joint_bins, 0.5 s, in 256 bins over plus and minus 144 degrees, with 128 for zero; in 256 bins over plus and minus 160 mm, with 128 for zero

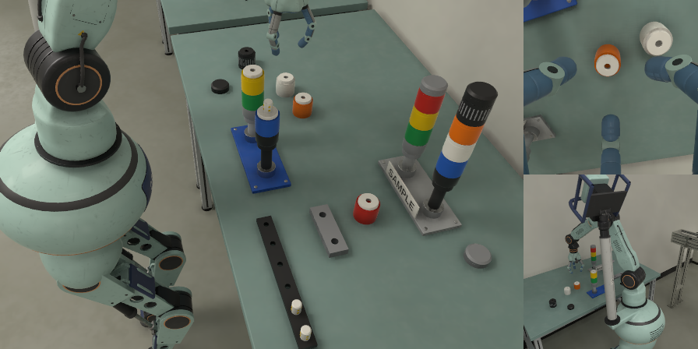R joints -21 17 104 -4 53 -23, 429 161 205, 0 -1 -100, 70 71 -1, 63, tips 0 -40 147, 34 20 146, -34 20 146. Torso joints 282. Base. Camera 133 -787 804, 17 66 -73, 97 -24 1

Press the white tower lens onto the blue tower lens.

124 140 121 127 123 133 113 128 128 128 128 128 128 128 128 128 128 128 128 128
